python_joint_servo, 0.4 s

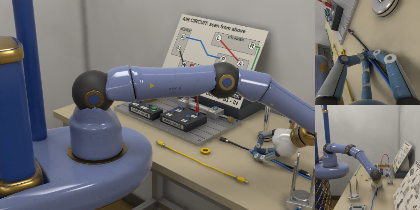R joints 21 81 -13 42 48 101 36, 571 -78 16, -23 77 -60, 17 -57 -80, 5, tips 0 -8 145, 10 2 145, -13 3 146. Torso joints 580. Base. Camera -334 -1049 731, 44 80 -40, 87 -48 0
arm.servo_j([0.365, 1.415, -0.221, 0.734, 0.840, 1.758, 0.623])
arm.gripper.move(0.005)
arm.move_thumb(0.000, -0.008, 0.145)
arm.move_index(0.010, 0.002, 0.145)
arm.move_middle(-0.013, 0.003, 0.146)
torso.move(0.580)
base.move(0.000, 0.000, 0.000)

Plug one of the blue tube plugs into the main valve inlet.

arm.servo_j([0.365, 1.415, -0.221, 0.734, 0.840, 1.756, 0.624])
arm.gripper.move(0.000)
arm.move_thumb(0.000, -0.005, 0.143)
arm.move_index(0.002, 0.001, 0.141)
arm.move_middle(-0.002, 0.000, 0.141)
